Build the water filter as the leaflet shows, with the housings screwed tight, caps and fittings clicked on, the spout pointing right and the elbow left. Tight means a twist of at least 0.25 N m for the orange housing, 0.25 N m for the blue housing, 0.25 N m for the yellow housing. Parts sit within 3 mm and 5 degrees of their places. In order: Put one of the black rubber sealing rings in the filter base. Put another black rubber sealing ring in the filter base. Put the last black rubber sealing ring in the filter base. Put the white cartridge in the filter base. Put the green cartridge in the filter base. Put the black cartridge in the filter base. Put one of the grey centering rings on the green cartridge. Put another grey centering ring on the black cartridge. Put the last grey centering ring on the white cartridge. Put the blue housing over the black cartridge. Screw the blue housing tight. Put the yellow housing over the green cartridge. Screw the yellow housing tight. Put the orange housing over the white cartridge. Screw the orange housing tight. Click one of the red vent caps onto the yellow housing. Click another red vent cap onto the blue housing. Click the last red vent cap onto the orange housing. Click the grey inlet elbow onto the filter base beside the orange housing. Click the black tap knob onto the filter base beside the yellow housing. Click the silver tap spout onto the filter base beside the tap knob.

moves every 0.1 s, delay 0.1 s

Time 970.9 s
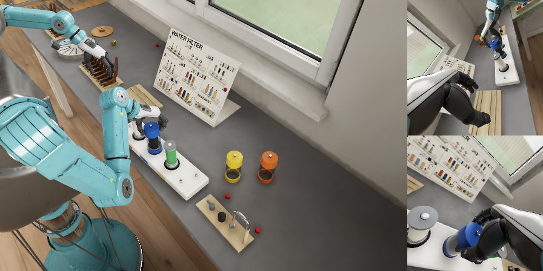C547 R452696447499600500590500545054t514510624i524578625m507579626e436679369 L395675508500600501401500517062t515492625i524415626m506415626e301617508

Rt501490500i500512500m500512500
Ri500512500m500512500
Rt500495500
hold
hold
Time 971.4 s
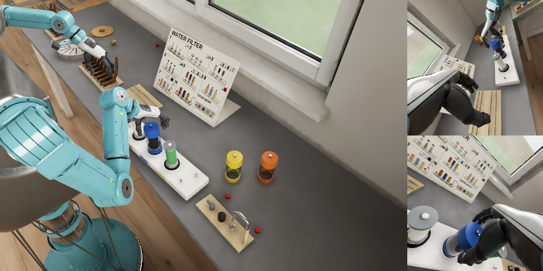C547 R452696447499600500590500544077t515500625i524592626m507593626e436679369 L395675508500600501401500517062t515492625i524415626m506415626e301617508

hold
hold
R500488500
R500475500
R501463500
R505457500500499500500e493495525
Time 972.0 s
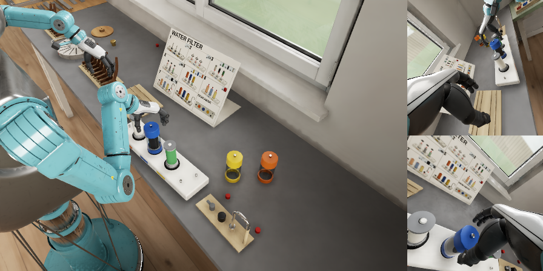C547 R452689447499600501590500544078t515500625i524593625m507594626e437678371 L395675508500600501401500517062t515492625i524415626m506415626e301617508

R517465495500498500500e492497518
R530479489499497500500
R541491485499497500500
R545499484500496500500
R545503483500496499500e531494473
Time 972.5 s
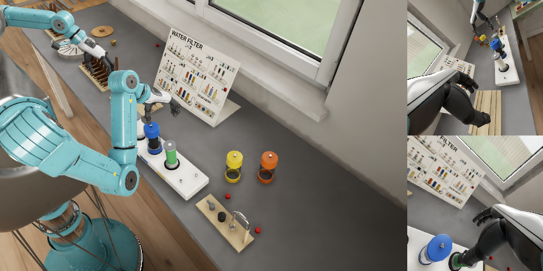C547 R466676442499600500588501548078t515500625i524593625m507594626e439676377 L395675508500600501401500517062t515492625i524415626m506415626e301617508

R545503483500496499500e536490470
R546503483500496500500
R546503484500496500500
R546502484500496499500
R546502484500496499500
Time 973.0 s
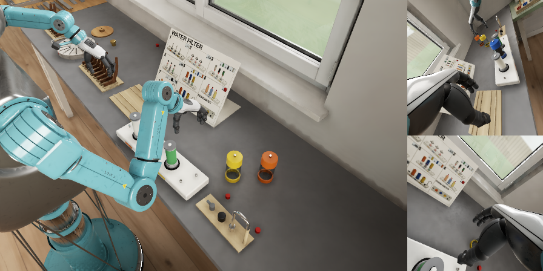C547 R488678434499600500584501555078t515500625i524593625m507594626e454672364 L395675508500600501401500517062t515492625i524415626m506415626e301617508

R546503483500496500500
R546503483500496500500
R545503483500496499500
R544504483501496499500
R542510484501496499500
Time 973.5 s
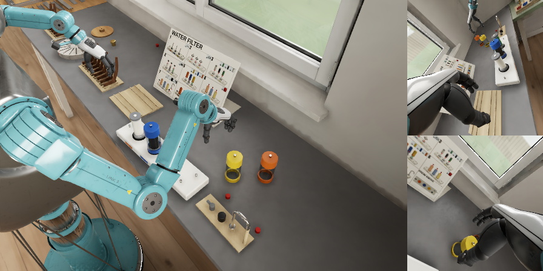C547 R512679426500600499579501561078t515500625i524593625m507594626e463667356 L395675508500600501401500517062t515492625i524415626m506415626e301617508

R538518487500497500500
R525526492
R511531496500499499500
R502529499
R500521500
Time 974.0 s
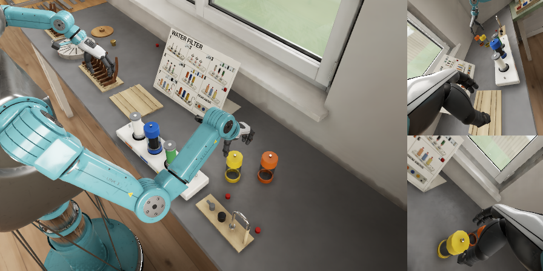C547 R528691420500600499576500565078t515500625i524593625m507594626e465664352 L395675508500600501401500517062t515492625i524415626m506415626e301617508

R500511500
hold
hold
hold
R499510501
R499521501
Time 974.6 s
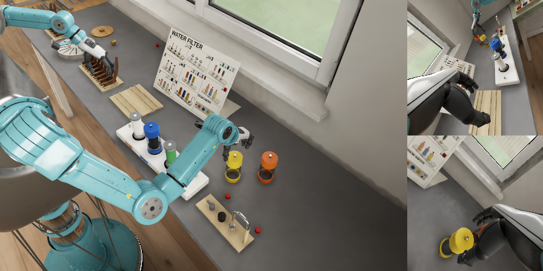C547 R528695420500600500576500565078t515500625i524593625m507594626e464666352 L395675508500600501401500517062t515492625i524415626m506415626e301617508

R500526500
R501523500500501500500
R500515500
hold
hold
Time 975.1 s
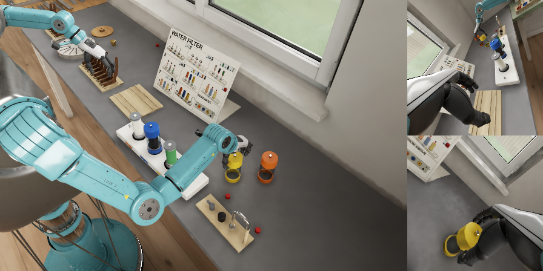C547 R528705420500600499577500564078t515500625i524593625m507594626e461668352 L395675508500600501401500517062t515492625i524415626m506415626e301617508

hold
Rt500505500i500495500m500495500
Rt500510500i500489500m500489500
Rt500511500i500488500m500489500
Rt500511500i500488500m500488500
Rt500510500i500488500m500487500
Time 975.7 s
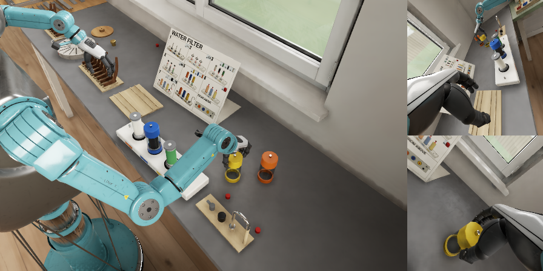C547 R528706420500600500577500564061t515508625i524583626m507584626e461668352 L395675508500600501401500517062t515492625i524415626m506415626e301617508

Rt500505500i500488500m500487499
Rt501503500i499498500m499498499
Rt501516498i498496499m499496498
Rt502528496i498493498m499493497
Rt502529495i499489498m500490497
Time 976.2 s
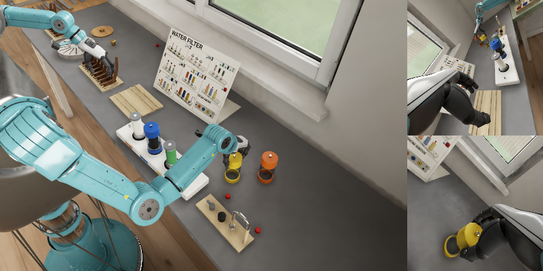C547 R528706420500600500577500564051t515510625i524577626m506577626e461668352 L395675508500600501401500517062t515492625i524415626m506415626e301617508

Rt502529494i499484497m500486496
Rm500485496
hold
hold
R500487500500499500500
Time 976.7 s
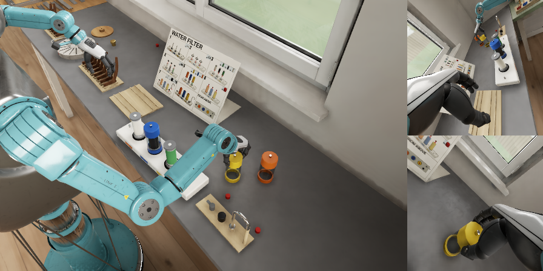C547 R528706420500600500577500564049t515513624i524577626m506577626e461668352 L395675508500600501401500517062t515492625i524415626m506415626e301617508

R499474500500497500500
R498466501501491500500
R496465501500485500500
R496467501500481500500
R496470501500480500500
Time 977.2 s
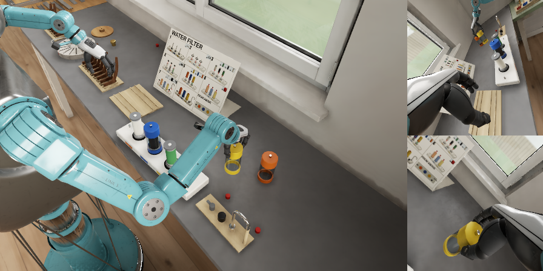C547 R527692420501600500566500575049t515513624i524577626m506577626e465664350 L395675508500600501401500517062t515492625i524415626m506415626e301617508

R496471501500481500500
R495471501500481501500
R495471501500481501500
R495471501500481500500
R494473501500481500500
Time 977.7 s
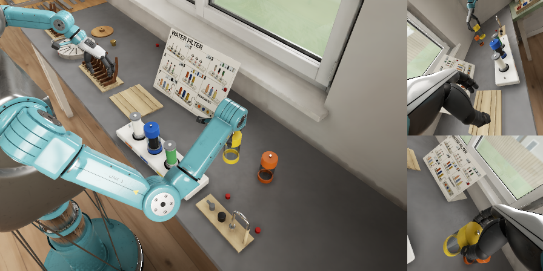C547 R524676421501600500535500594049t515513624i524577626m506577626e473657349 L395675508500600501401500517062t515492625i524415626m506415626e301617508

R492475501500480501500
R491478501500480501500
R489480501500481500500
R488483501500481500500
R487485502500481500500
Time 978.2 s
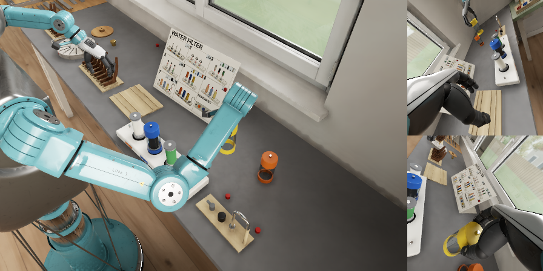C547 R519664421501600500500500600049t515513624i524577626m506577626e479649352 L395675508500600501401500517062t515492625i524415626m506415626e301617508

R485488502500481501500
R483491502500481501500
R481493502500481500500
R480494503500481500500e504493500
R478496503500481500500t501527494e505491497
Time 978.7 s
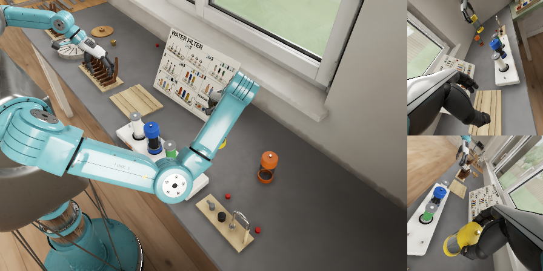C547 R511659422501600500465500594049t515513624i524577626m506577626e481645355 L395675508500600501401500517062t515492625i524415626m506415626e301617508

R478498502500481500500e505490495
R476500503500481501500e505490495
R476501503500481501500
R476501503500481501500e504493500
R476502503500481500500e504492500
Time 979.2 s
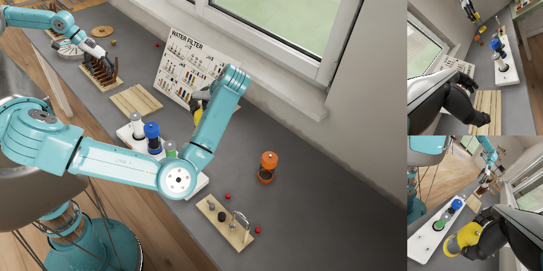C547 R500659424500600500437500578049t514513624i524577626m506577626e483641354 L395675508500600501401500517062t515492625i524415626m506415626e301617508

R476501502500481500500e504492501
R475501503501480501500e502494505
R476501503500480501500e503492506
R476501503500481500500
R475501503500481500500e503493507
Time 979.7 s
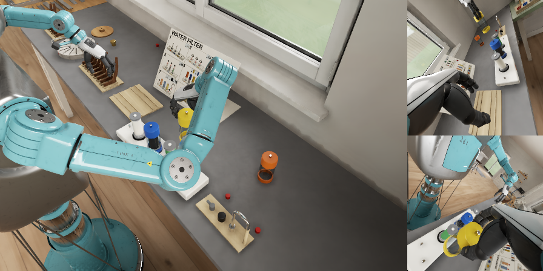C547 R485660425500600501412500548049t514513624i524577626m506577626e485637355 L395675508500600501401500517062t515492625i524415626m506415626e301617508

R474503504500481500500
R474508503500484500500e500498507
R475513503500487501500e500498504
R480514502500491501500
R485512502500495500500
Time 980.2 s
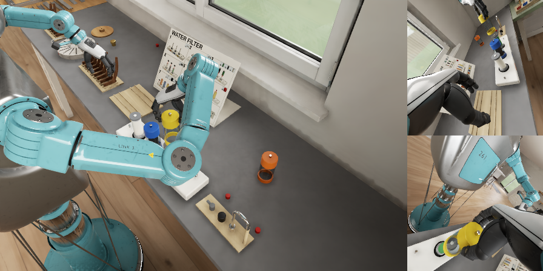C547 R472664427500600501402500520049t514513624i524577626m506577626e486635359 L395675508500600501401500517062t515492625i524415626m506415626e301617508

R491507502
R497502501500499500500
hold
hold
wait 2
Rt503528495m500486496
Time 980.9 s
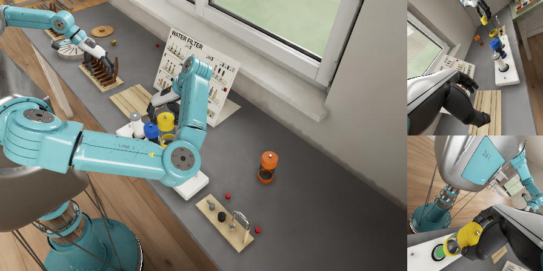C547 R469666427500600501401500517049t514513624i525577626m506577626e485637360 L395675508500600501401500517062t515492625i524415626m506415626e301617508

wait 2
R501501500
R501503500
R501503500
R501503500
R501503501499500500500
hold
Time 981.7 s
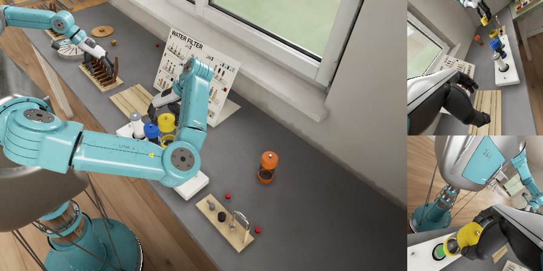C547 R470668427500600501401500517049t514513624i525577626m506577626e485637360 L395675508500600501401500517062t515492625i524415626m506415626e301617508

R500501501
hold
hold
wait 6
R500501500
hold
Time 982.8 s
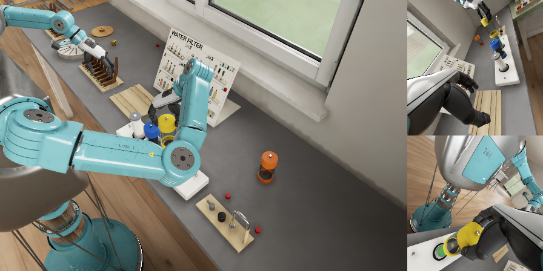C547 R470668428500600500401500517049t514513624i525577626m506577626e485637360 L395675508500600501401500517062t515492625i524415626m506415626e301617508

R500502500
R500502501
R500503500
R500504500
R500505500
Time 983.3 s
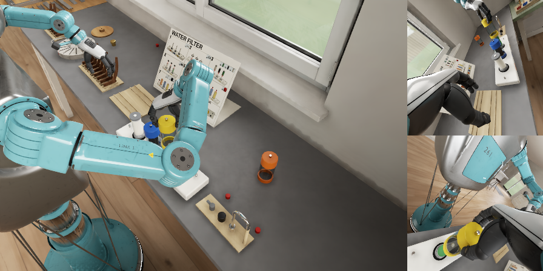C547 R470670428500600500401500517049t514513624i525577626m506577626e485638360 L395675508500600501401500517062t515492625i524415626m506415626e301617508

R500505500
R500505500
R500506500
R499506500
R499506500
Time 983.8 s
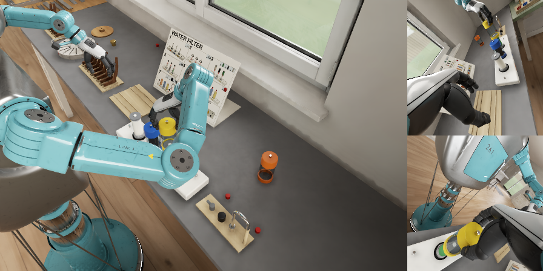C547 R470673428500600500401500517049t514513624i525577626m506577626e484639360 L395675508500600501401500517062t515492625i524415626m506415626e301617508

R500505500
R500505500
R500505500
R500506500
R500506500
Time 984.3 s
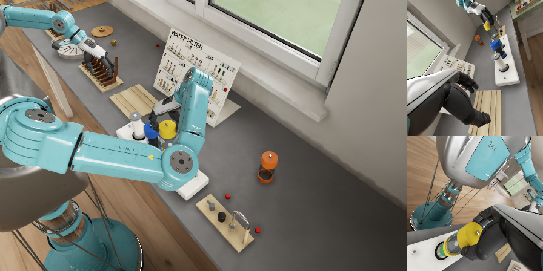C547 R470676428500600500401500517049t514513624i525577626m506577626e484640360 L395675508500600501401500517062t515492625i524415626m506415626e301617508

R500505500t504528495i497484497
R500505500
R500506500
R500506500
R500505500
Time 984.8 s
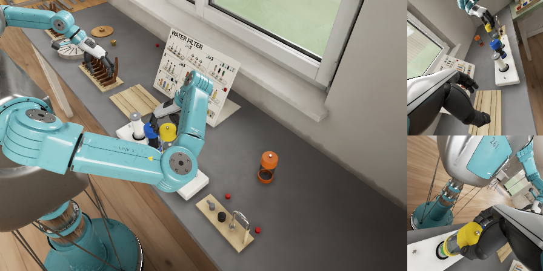C547 R470679428500600500401500517049t516512624i523577626m506576625e483641359 L395675508500600501401500517062t515492625i524415626m506415626e301617508

R500505500
R500506500t501529494m500488497
R500506500
R500505500
R500505500
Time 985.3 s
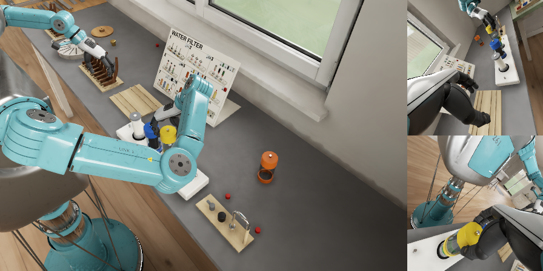C547 R470682428500600500401500517049t516513624i523577626m506577626e482642359 L395675508500600501401500517062t515492625i524415626m506415626e301617508

R500505500
R500506500
R500506500
R499505500
R499505500
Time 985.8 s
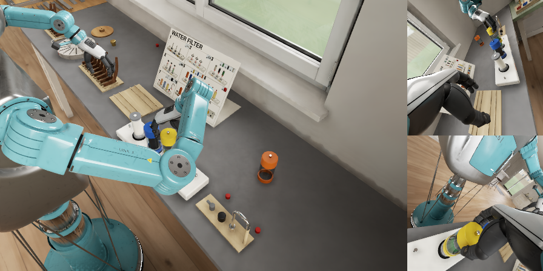C547 R470685428500600500401500517049t515513624i523577626m506577626e482643359 L395675508500600501401500517062t515492625i524415626m506415626e301617508

R500505500t501528495
R500506499
R500506499
R500505500
R500505501
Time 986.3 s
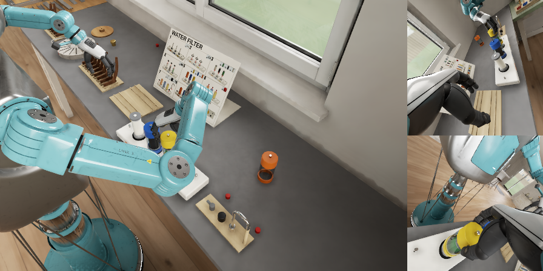C547 R470688427500600500401500517049t515512624i523577626m506577626e481645359 L395675508500600501401500517062t515492625i524415626m506415626e301617508

R500505500
R500506500
R500506500
R500505500
R500505500
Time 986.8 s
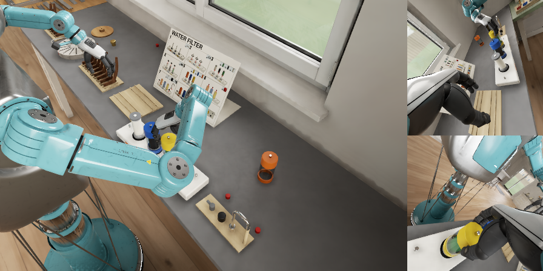C547 R469691428500600500401500517049t515512624i523577626m506577626e481646359 L395675508500600501401500517062t515492625i524415626m506415626e301617508

R500505500
R500506500
R500506500t501529495
R500505500
R500505500
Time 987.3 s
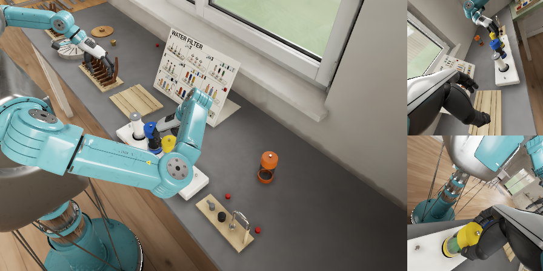C547 R470694428500600500401500517049t514512624i523577626m506577626e480647359 L395675508500600501401500517062t515492625i524415626m506415626e301617508

R500500500
R500499500
hold
hold
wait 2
R500500500500503501500
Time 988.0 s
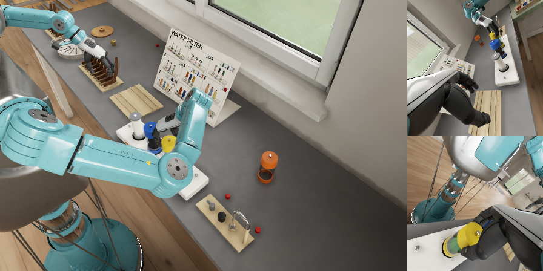C547 R470694428500600500401500517049t514512625i523577626m506577626e480647359 L395675508500600501401500517062t515492625i524415626m506415626e301617508

R500501500500510501500
R500501501500516500500
R500501501500518500500
R500501501500518500500
R500501501500518500500
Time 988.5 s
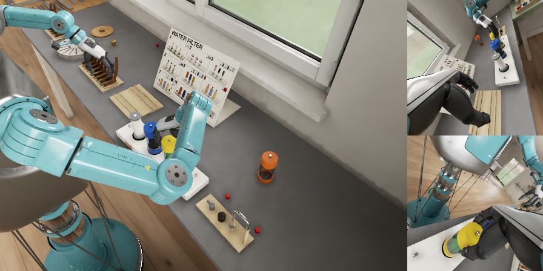C547 R470694428500600500407500536049t513512625i523577626m506577626e480648354 L395675508500600501401500517062t515492625i524415626m506415626e301617508

R500501501500518500500
R500502500501518501500
R500501500501518501500
R500501501500518500500
R500501501500518500500
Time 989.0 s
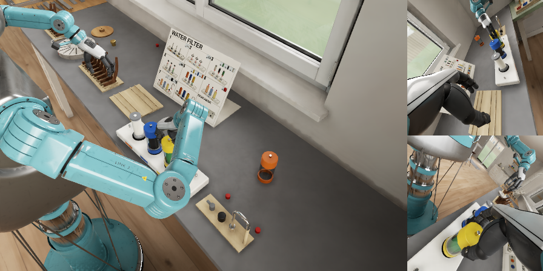C547 R470694428499600500423499564049t513512625i523576626m506577626e479648345 L395675508500600501401500517062t515492625i524415626m506415626e301617508

R500501501500517500500
R500502500500517500500t504529494
R500501500500518501500
R501501500500518501500
R500501501500518500500
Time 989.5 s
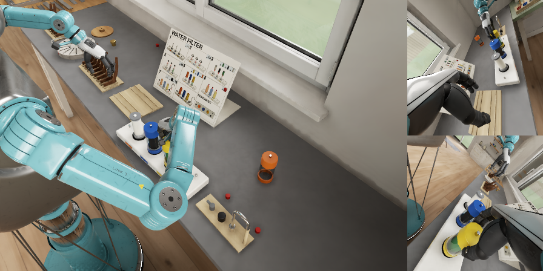C547 R470694428500600500448500585049t513512624i523576626m506577626e477648339 L395675508500600501401500517062t515492625i524415626m506415626e301617508

R500502501500518500500
R500501500500518500500
R500501500500517500500
R500501500500517500500
R500501500500518500500
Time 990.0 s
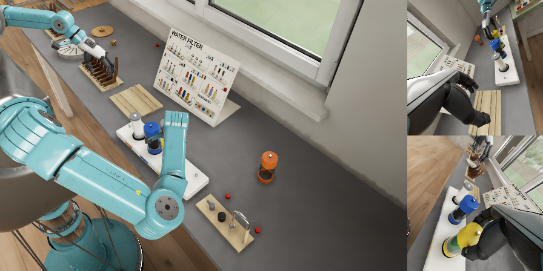C547 R470694428499600500478500598049t513512624i523576626m506576626e475649334 L395675508500600501401500517062t515492625i524415626m506415626e301617508

R500502500500518500500
R500502500500518500500
R500501500500518500500
R500501500500518500500
R500502501500518500500
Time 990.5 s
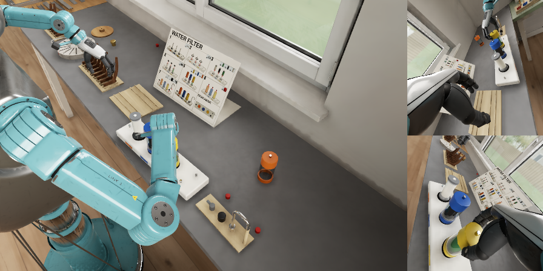C547 R470694428499600500510500599049t513512624i523576626m506577626e472652332 L395675508500600501401500517062t515492625i524415626m506415626e301617508

R500501501499518500500
R500501500499517500500
R500502500500517500500
R500502500500518500500
R500501500499518500500
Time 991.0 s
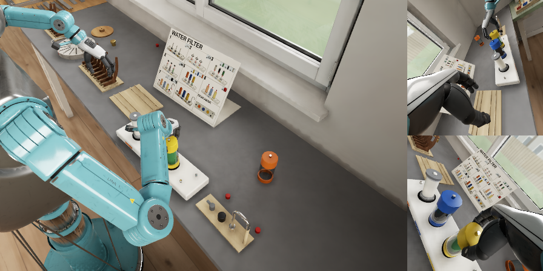C547 R470694428499600501541500591049t513512624i523576626m506576626e468658334 L395675508500600501401500517062t515492625i524415626m506415626e301617508

R500501500499518500500t505529495
R500502500500518500500
R500502500500518500500
R500501501499518500500
R500501501499518500500
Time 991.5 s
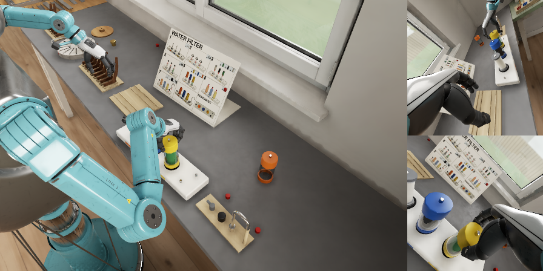C547 R471694428499600501569500572049t514512624i523576626m506576626e463664339 L395675508500600501401500517062t515492625i524415626m506415626e301617508

R500502501499517500500
R499502500499517500500
R499501500499518500500
R500501501499518500500
R500502501500518500500
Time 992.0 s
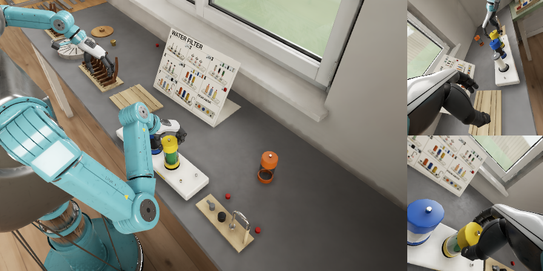C547 R471694428499600501589500546049t514512624i523576626m506576626e457670347 L395675508500600501401500517062t515492625i524415626m506415626e301617508

R500502501500518500500
R500501501499517500500
R500501501499517500500
R500501501499514500500
R500501501499508500500
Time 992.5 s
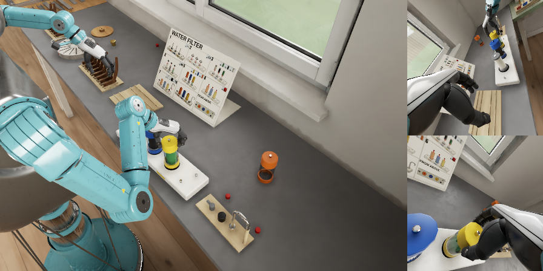C547 R471694428500600501599500516049t513512624i523576626m506576626e452674356 L395675508500600501401500517062t515492625i524415626m506415626e301617508

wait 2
R499501501t504523497i499488498m500490498
Rt502509499i500495499m500496499
R498501501t500499500i500501500m500501500
Rt500499500m500501500
R497501501t500498500i499501500m500501500
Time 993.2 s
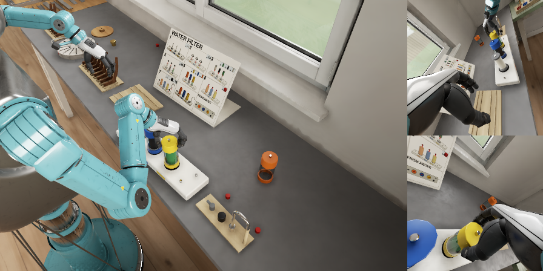C547 R471694428500600500600500508052t513511624i524578626m506578626e450674358 L395675508500600501401500517062t515492625i524415626m506415626e301617508

R497500500499499501500t500498500i500502500m500502500
Rt501496500i500505500m500505500
Rt501492500i500511500m500511499
Rt501491500i500515499m501516499
Rt501494500i500509499m500510499
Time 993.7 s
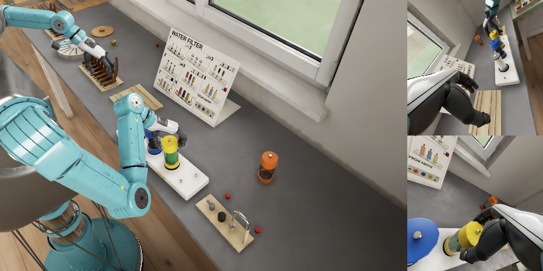C547 R470694428499600500600501509063t514506624i523585626m506585626e450675358 L395675508500600501401500517062t515492625i524415626m506415626e301617508

Ri500503500m500503500
R500500500500497500500t501500500
R500500501500491500500m500498500
R500500500500483500500i500499500
R500500500500475500500
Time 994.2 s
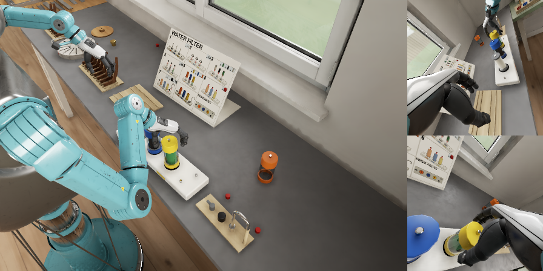C547 R470694428500600499598501518078t515501624i523593626m506593625e451674357 L395675508500600501401500517062t515492625i524415626m506415626e301617508

R500500499500471500500
R500500499500470500500
R500500500501470501500
R500500500501470501500
R500500500500470500500
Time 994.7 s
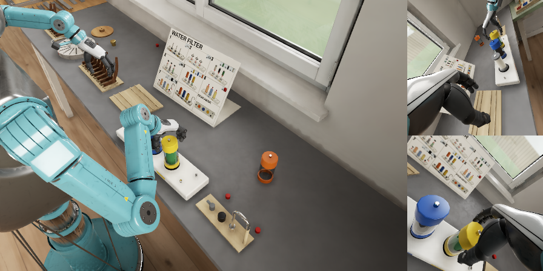C547 R470694428500600499576501565077t515501624i523593625m506593625e458669344 L395675508500600500401500517062t515492625i524415626m506415626e301617508

R500500500500470500500
R500500500501470501500
R501500500501470501500
R501500500500470501500
R500500500500470500500
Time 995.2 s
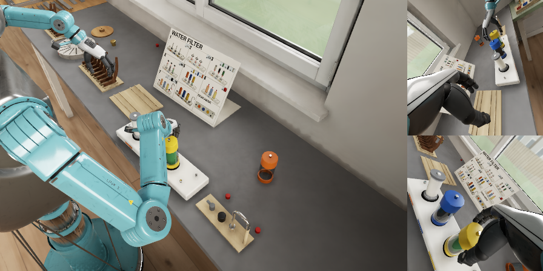C547 R470695428500600499530501595077t515501624i523593625m506593625e467659334 L395675508500600501401500517062t515492625i524415626m506415626e301617508

R500500500501470500500
R501500500500470501500
R501500500500470501500
R500500500500470500500
R499500500500470500500
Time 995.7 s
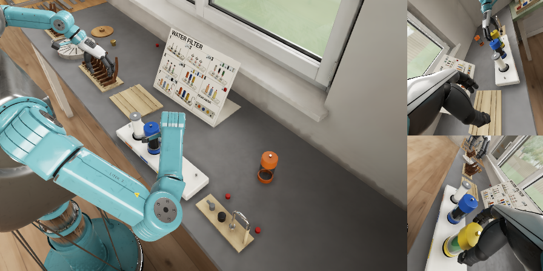C547 R470695428500600499481501598077t515501624i523593625m506593625e474650333 L395675508500600501401500517062t515492625i524415626m506415626e301617508

R500499500500469501500
R500500500500469501500
R500500500500470500500
R500500500500470500500
R500500500500470500500
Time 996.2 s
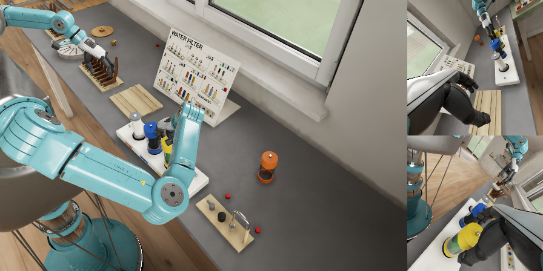C547 R470694428500600500428500569077t515501624i523593625m506593625e478649343 L395675508500600501401500517062t515492625i524415626m506415626e301617508

R499500500500470500500
R500500500500470500500
R500500500500469500500
R500500500500469500500
R500500500500470500500
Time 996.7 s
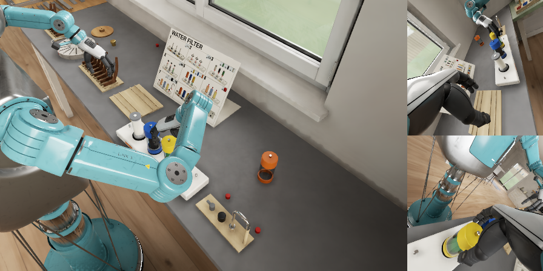C547 R470694428499600500403499526077t515501624i523593625m506593625e479648357 L395675508500600501401500517062t515492625i524415626m506415626e301617508

R500500500500470499500
R500500500500474499500e501492522
R500499501500481500500e503489516
R500499500500489500500
R500500500
